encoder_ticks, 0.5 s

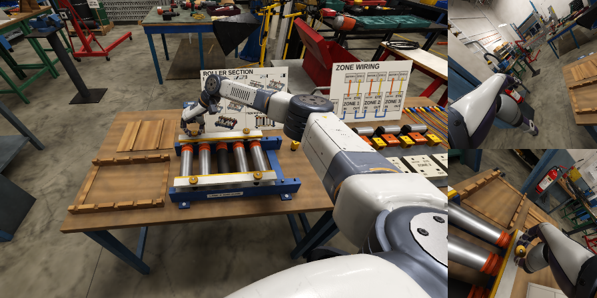R joints 76 31 -81 51 109 -59 -54, 700 -196 137, 0 -1 -100, 44 90 -1, 23, tips 15 27 124, 24 64 125, 7 65 125, -10 40 61, -21 40 55. L joints 117 97 -77 129 80 -71 34, 441 396 484, 42 0 -91, -91 0 -42, 96, tips 15 12 123, 21 -106 124, 4 -106 125, -13 -107 122, -28 -104 102. Torso joints 795. Base. Camera 121 -36 657, 61 -31 -72, -45 -89 0
2909,2402,1124,2629,3285,1380,1432,23,15,27,124,24,64,125,7,65,125,-10,40,61,-21,40,55,3385,3155,1172,3519,2953,1241,2438,96,15,12,123,21,-106,124,4,-106,125,-13,-107,122,-28,-104,102,795,0,0,2048

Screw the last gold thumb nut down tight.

2989,2483,935,2886,2923,1586,2251,8,16,41,120,23,56,123,6,57,122,-10,41,57,-21,41,52,3386,3153,1174,3519,2954,1238,2439,96,15,12,123,21,-106,124,4,-106,125,-13,-107,122,-28,-104,102,793,0,0,2048
